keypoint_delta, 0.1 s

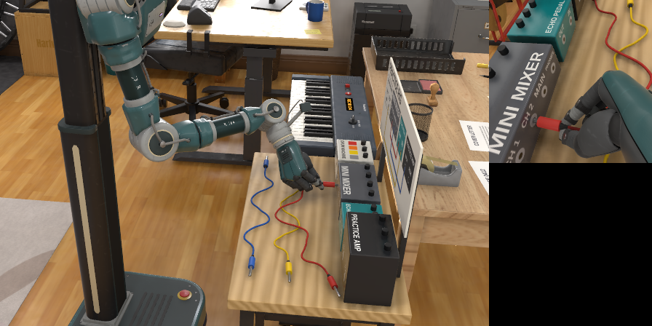R 210 798 1320, 69 72 6, -13 20 -97, 0, tips 12 37 124, 17 50 125, 7 44 68, -10 40 61, -21 40 55. Base. Camera 832, 1 49 87, 100 -2 0

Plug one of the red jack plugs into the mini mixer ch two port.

R517499500501498500501498500t504514496i502487495m500500497r500500497l500500498 B500500500
